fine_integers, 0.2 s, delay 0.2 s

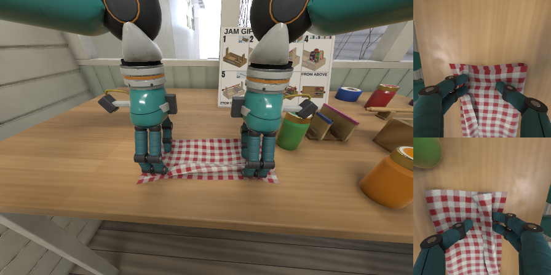R 410 -61 16, -1 0 -100, -100 -7 1, 34, tips 0 -25 144, 12 27 146, -12 26 146. L 406 120 18, -2 1 -100, 100 3 -2, 48, tips 0 33 146, 12 -32 147, -12 -33 147. Base. Head 5 35. Camera 195 7 220, 82 7 -57, 9 -100 0
41032,-6088,1601,22879,-21380,-169,3436,0,-2465,14390,1152,2714,14582,-1151,2647,14563,40639,12011,1759,-21738,-22403,178,4817,0,3276,14553,1152,-3237,14677,-1151,-3265,14666,0,0,0,865,6108

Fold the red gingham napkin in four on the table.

40660,-6171,1133,22846,-21335,-224,5966,0,-4017,14645,1151,3727,14715,-1151,3752,14704,40387,12080,1065,-21655,-22370,240,5925,0,3626,14571,1151,-3381,14656,-1152,-3598,14707,-6,0,1,861,6107
